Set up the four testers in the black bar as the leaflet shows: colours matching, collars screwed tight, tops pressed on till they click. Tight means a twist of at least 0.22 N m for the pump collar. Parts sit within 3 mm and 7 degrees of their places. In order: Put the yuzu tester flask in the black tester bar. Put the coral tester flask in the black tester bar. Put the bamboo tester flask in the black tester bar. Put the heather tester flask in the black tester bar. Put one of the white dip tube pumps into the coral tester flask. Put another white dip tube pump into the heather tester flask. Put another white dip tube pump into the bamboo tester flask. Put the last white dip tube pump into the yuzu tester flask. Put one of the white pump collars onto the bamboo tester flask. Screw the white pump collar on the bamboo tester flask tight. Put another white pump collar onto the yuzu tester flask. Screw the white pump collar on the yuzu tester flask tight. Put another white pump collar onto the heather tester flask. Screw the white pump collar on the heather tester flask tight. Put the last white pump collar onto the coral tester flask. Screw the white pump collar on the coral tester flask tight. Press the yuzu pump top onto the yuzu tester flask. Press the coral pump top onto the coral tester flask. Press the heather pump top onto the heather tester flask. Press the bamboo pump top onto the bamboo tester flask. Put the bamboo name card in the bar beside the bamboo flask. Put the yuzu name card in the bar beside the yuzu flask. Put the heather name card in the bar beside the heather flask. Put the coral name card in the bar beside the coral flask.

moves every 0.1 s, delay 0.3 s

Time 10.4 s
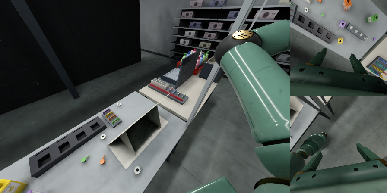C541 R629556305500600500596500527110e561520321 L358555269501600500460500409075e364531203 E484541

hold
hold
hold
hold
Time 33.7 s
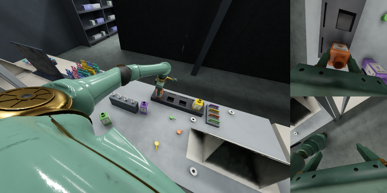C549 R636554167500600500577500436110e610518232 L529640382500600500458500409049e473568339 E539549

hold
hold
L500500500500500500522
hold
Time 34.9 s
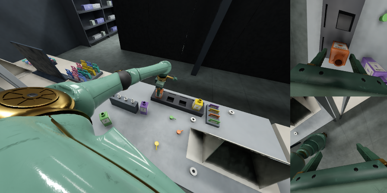C549 R636554167500600500577500436110e610518232 L529636382500600501458501409071e472572337 E539549

L485472491499504500500
L475484486499505500500
L467492481499506500500
L460497477499507500500
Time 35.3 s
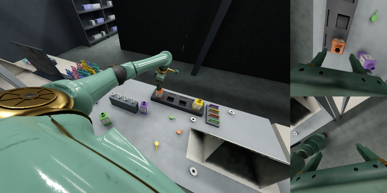C549 R636554167500600500577500436110e610518232 L527622380500600501457501410071e467568341 E539549

L455498474499508500500
L453498472499509501500
L453498472499510501500
L453499473498510500500
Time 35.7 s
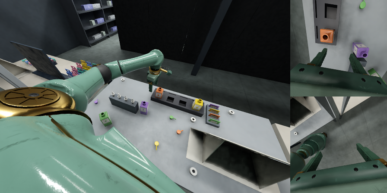C549 R636554167500600500577500436110e610518232 L515618374501600501450502414071e449568342 E539549

L453499473498510500500
L453498473499511501500
L454498473499511501500
L454498473498510500500
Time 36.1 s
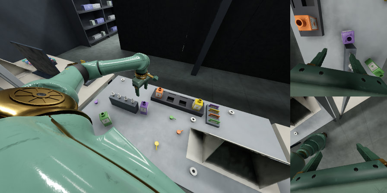C549 R636554167500600500577500436110e610518232 L493617361501600501437502423071e426564338 E539549

L453498473498510500500
L453497473499511500500
L453497472499511500500
L454497473499509500500
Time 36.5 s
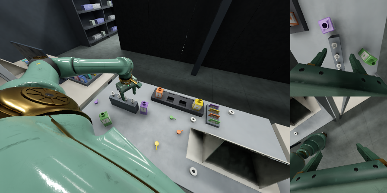C549 R636554167500600500577500436110e610518232 L473617350501600501425501433071e406553330 E539549

L455498474499508500500
L457498475499508500500
L461499477499507500500
L468505481499505500500
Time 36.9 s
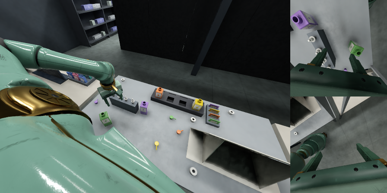C549 R636554167500600500577500436110e610518232 L453616338501600501416501445071e393531318 E539549

L475511486500504500500
L485516492500504501500
L493516496
L498510498
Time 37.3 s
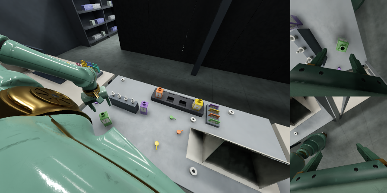C549 R636554167500600500577500436110e610518232 L438617329501600500411501454071e389514306 E539549

L499503499500500500500
Le498503498
hold
hold
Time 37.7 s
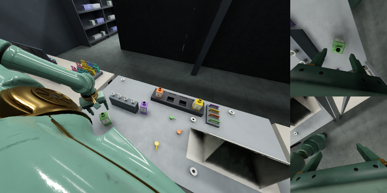C549 R636553167500600500577500436110e610518232 L435622328501600500410500456071e389515307 E539549

hold
Le494508494
Le490515490
Le490518489
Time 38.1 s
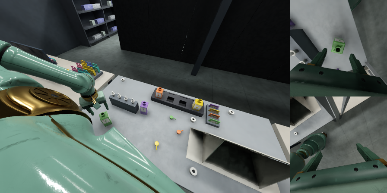C549 R636554167500600500577500436110e610518232 L435623328501600500410501456071e388516306 E539549

L500500500e490517489
Le491517489
Le491516489
Le492518489
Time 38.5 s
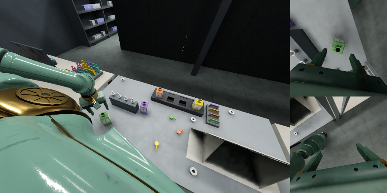C549 R636554167500600500577500436110e610518232 L435623328501600500410501456071e385521303 E539549

Le493519489
L500500499e494520489
Le494521488
Le495522488
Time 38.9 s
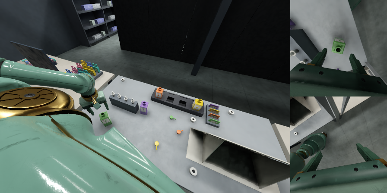C549 R636554167500600500577500436110e610518232 L435623328500600500410501456071e381529298 E539549

L500500500499500500500e495523488
Le496524488
L500500500e497523487
Re500500500 Le499517490
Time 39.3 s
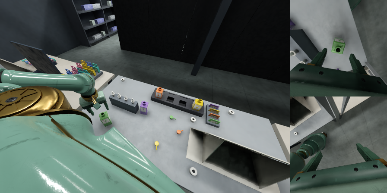C549 R636553167500600500577500436110e610517232 L435622328500600500410500456071e378537293 E539549

L500500499
hold
hold
L500500500
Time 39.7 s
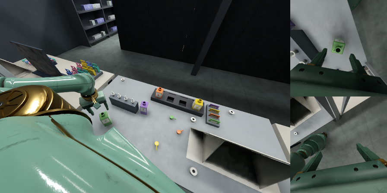C549 R636553167500600500577500436110e610517232 L435622328500600500410500456071e377546289 E539549

L500501500
L500507501500501499500
L501516501
L500522501501501500500
L500524501e505497515
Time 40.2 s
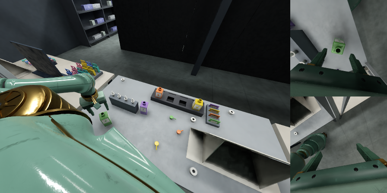C549 R635553167500600500577500436110e610517232 L435623328500600500410500456071e377547288 E539549

L500524500e506493519
L499524499e507492520
L499522500e508494520
L500518500e507494519
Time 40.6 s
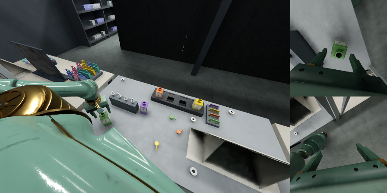C549 R636553167500600500577500436110e610518232 L435633328500600500409501458071e379547293 E539549

L500511499
hold
hold
L500499500500500500460
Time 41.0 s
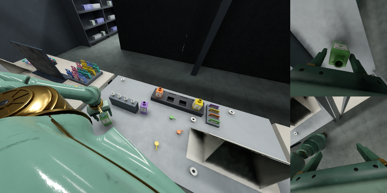C549 R636553167500600500577500436110e610517232 L435642328501600500409501458071e382544302 E539549

L500499500500500500460
L500500500500500500460
L499500500500500500490
L499499500500500500490
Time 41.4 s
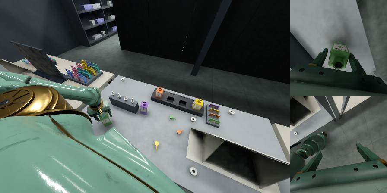C549 R636553167500600500577500436110e610517232 L435642328501600500409501458066e382544303 E539549

L500492500500500500490
Re500500500 L500482500e497492494
L500472500
L500465500
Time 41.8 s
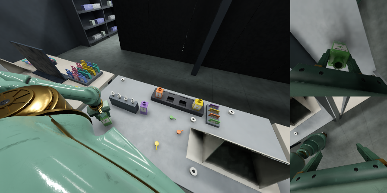C549 R636553167500600500577500436110e610517232 L435642328501600500409501458049e382544302 E539549

L501463500
L500465500e494494483
L500470500e496497486
L500478500
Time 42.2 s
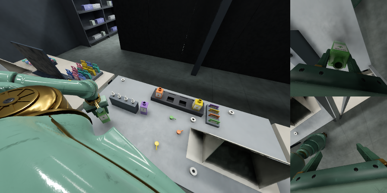C549 R636554167500600500577500436110e610518232 L435631329501600501409501458049e380540297 E539549

L500487500
hold
hold
hold
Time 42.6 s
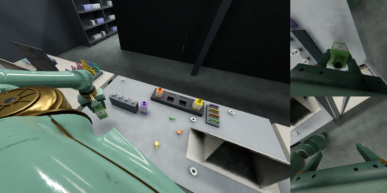C549 R636553167500600500577500436110e610518232 L435617328501600501409501458049e378538291 E539549

hold
B500499497
B502493485
B505485468
B508478452
B509473443
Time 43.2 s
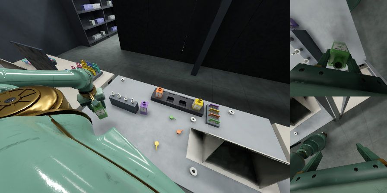C549 R636553167500600500577500436110e610518232 L435617328501600500409501458049e378537290 E539549

B509472441
B508474446
B507480458
B504489475
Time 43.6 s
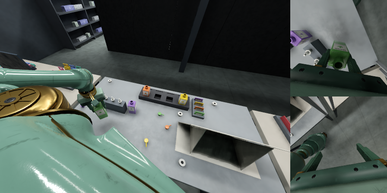C549 R635553167500600500577500436110e612518229 L435617328501600500409501458049e381537292 E539549

hold
hold
hold
L501499499
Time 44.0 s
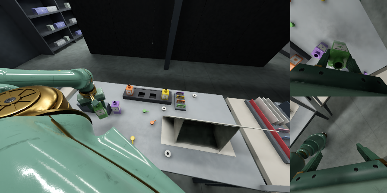C549 R635554167499600500577501436110e609517232 L435617328500600500409500458049e377537291 E539549

hold
hold
hold
L510500502500501500500
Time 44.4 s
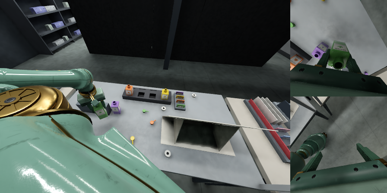C549 R636553167500600500577500436110e610517232 L435617328501600500409501458049e378538291 E539549

L524500504500503500500
L536500507500505500500
L544501510500506500500
L548501511500507500500
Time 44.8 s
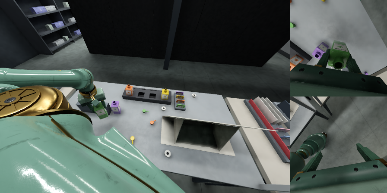C549 R636553167500600500577500436110e611518232 L437617329501600500409501458049e379538293 E539549

L551501511500509499500
L552500512500510499500
L552500515500510499500
L550501520501510499500
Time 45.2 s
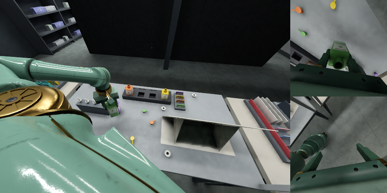C549 R636553167500600500577500436110e610518232 L455618332500600500406500466049e388540313 E539549

L548501525501511499500e547502533
L544501529500511500500
L542500534500511500500
L538501537501510499500
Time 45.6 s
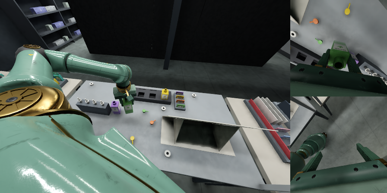C549 R636553167500600500577500436110e610518232 L477618339501600500402500481049e407544332 E539549

L534500541501510499500
L531500544501510499500
L529501545501509499500
L526501542501508499500
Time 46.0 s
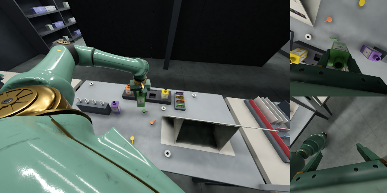C549 R635553167500600500577500436110e610517232 L496619352500600499400500497049e426544342 E539549

L523501537501507499500
L518505530501505500500
L513512524501504500500
L507516515
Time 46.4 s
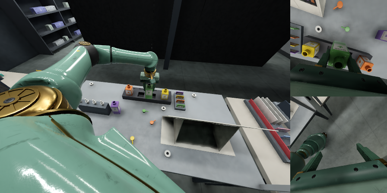C549 R635553167500600500577500436110e610517232 L508619369500600499400501509049e442547346 E539549

L501518507e508507499
L498512502
hold
L498500500
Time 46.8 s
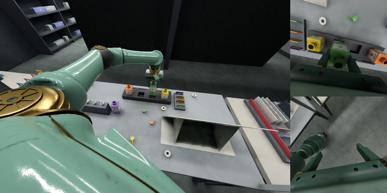C549 R635553167500600500577500436110e610517232 L516623380500600499401501517049e454551347 E539549

hold
L499501500
L499506500500501500500
L500511500
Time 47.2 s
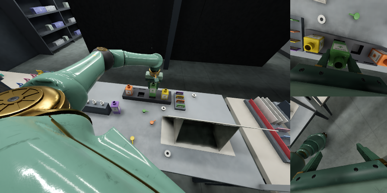C549 R635553167500600500577500436110e610517232 L516627381501600500401501517049e455552346 E539549

L500512500
L500511500
L499511500
L499511500
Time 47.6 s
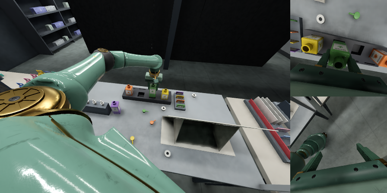C549 R636553167500600500577500436110e610517232 L516629381501600500402501517049e455553346 E539549

L499510500
L499510500
L499510500
L499509500
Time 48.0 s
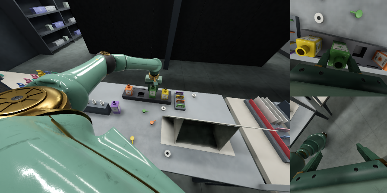C549 R635553167500600500577500436110e610517232 L516635381501600500402501517049e456556346 E539549

L499506499
hold
hold
L499500500
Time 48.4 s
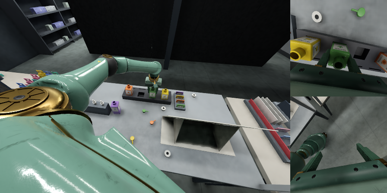C549 R635553167500600500577500436110e610517232 L516639381501600500402501518049e458559345 E539549

L499500500500500501522
hold
hold
hold
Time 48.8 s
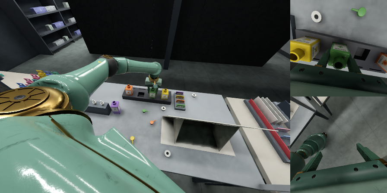C549 R635553167500600500577500436110e610517232 L516640381501600500402501518049e458559345 E539549

L501497500
L500485500
L500472499
L499463499500498500500
L497460499500495500500e489477504
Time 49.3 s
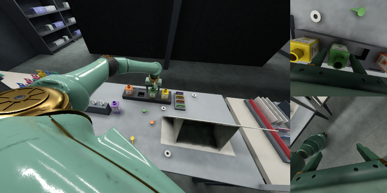C549 R635553167500600500577500436110e610517232 L516640381500600500402500518071e458559345 E539549

L489466495500490500500e481477503
L479475490499484500500
L466486485499478500500
L458493481500473500500
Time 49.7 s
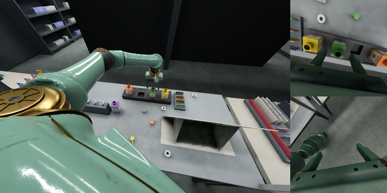C549 R636553167500600500577500436110e610517232 L516627381500600500401500515071e454551347 E539549

L451496478500468501500
L448496476499463501500
L447497475499461500500
L448497475499460500500
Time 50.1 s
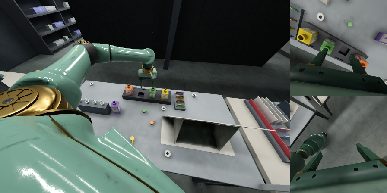C549 R636553167500600500577500436110e610517232 L502618375501600501401501483071e437545346 E539549

L448497476499460501500
L448497476499462501500
L448497476499463501500
L450498477499466501500
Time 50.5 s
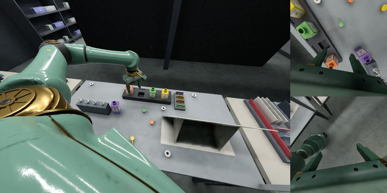C549 R636553167500600500577500436110e610517232 L483617367501600501421501439071e415542337 E539549

L458501480499473501500
L466506484499479501500
L478515490500484501500
L488520495500489500500
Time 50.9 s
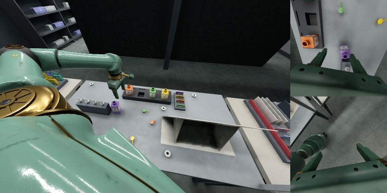C549 R636553167500600500577500436110e610517232 L458615356500600501471501404071e396541323 E539549

L494514498500494500500
L498504499
hold
hold
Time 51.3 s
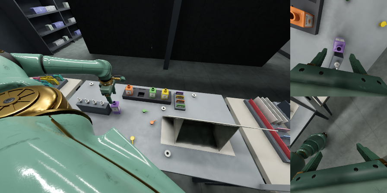C549 R636553167500600500577500436110e610517232 L448621351500600500496500400071e390541316 E539549

hold
hold
L501500500
hold
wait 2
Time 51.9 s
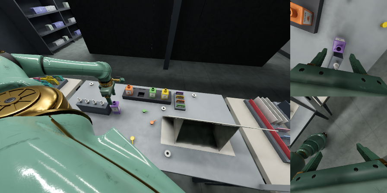C549 R636553167500600500577500436110e610517232 L448622351500600500497500400071e390541315 E539549

L501509500
L501519500
L501524500
L500524500500500499500
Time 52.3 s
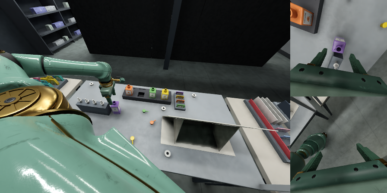C549 R636553167500600500577500436110e610518232 L448623351500600500497500400071e390541316 E539549

L500524499
L499524499
L500521500
L500518500
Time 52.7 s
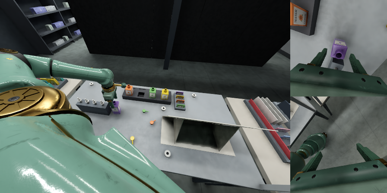C549 R636553167500600500577500436110e610517232 L448633351500600500497500400071e393542319 E539549

L499510500
hold
hold
hold
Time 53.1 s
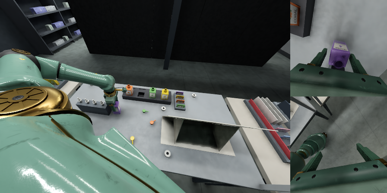C549 R636553167500600500577500436110e610517232 L449642351500600500497500400071e396544323 E539549

L501499500500500500460
L500499500500500500460
L500500500500500500460
L500500500500500500490
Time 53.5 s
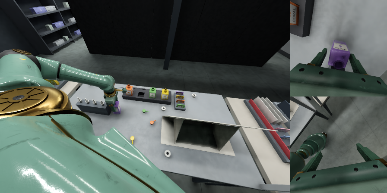C549 R636553167500600500577500436110e610517232 L448642351500600500497500400066e397544323 E539549

L500498499500500500490
L501488500500501500490
L503478500
L512475500500501500500
L523477501500501500500
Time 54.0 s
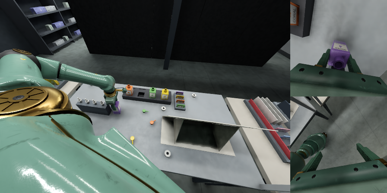C549 R636553167500600500577500436110e610518232 L449642351500600500497500400049e397544323 E539549

L534482502500502500500
L542488503500503500500e526502526
L547490506500503500500
L550488511500503500500
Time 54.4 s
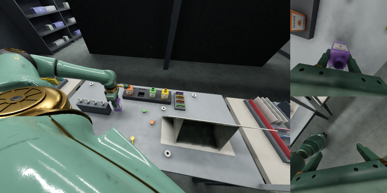C549 R636553167500600500577500436110e610518232 L454632351501600500496500400049e396543323 E539549

L545489519500503500500
L541489530500504500500
L531489539500504499500
L523489544500503499500
